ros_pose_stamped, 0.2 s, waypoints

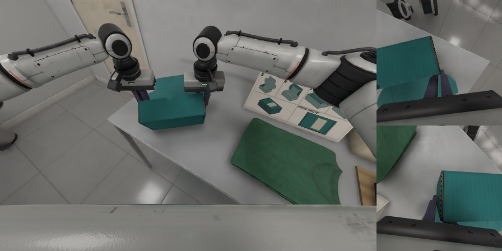R 518 -54 101, 9 -2 -100, 0 100 -2, 17. L 518 175 108, 10 -2 -99, 0 100 -2, 9. Base. Head 0 54. Camera 143 0 496, 58 0 -81, 0 -100 0
right_pose: {position: {x: 0.5181, y: -0.0543, z: 0.1011}, orientation: {x: -0.001, y: 0.999, z: -0.011, w: 0.047}}
right_gripper: {position: 0.0166}
left_pose: {position: {x: 0.5176, y: 0.1752, z: 0.1077}, orientation: {x: -0.001, y: 0.999, z: -0.009, w: 0.052}}
left_gripper: {position: 0.0091}
base: {forward: 0.0000, left: 0.0000, turn_left: 0.000}
head: {pan: 0.001, tilt: 0.948}

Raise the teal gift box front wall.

right_pose: {position: {x: 0.5184, y: -0.0520, z: 0.1040}, orientation: {x: -0.002, y: 0.999, z: 0.000, w: 0.051}}
right_gripper: {position: 0.0102}
left_pose: {position: {x: 0.5169, y: 0.1769, z: 0.1038}, orientation: {x: -0.001, y: 0.999, z: 0.003, w: 0.052}}
left_gripper: {position: 0.0000}
base: {forward: 0.0000, left: 0.0001, turn_left: 0.000}
head: {pan: -0.001, tilt: 0.948}
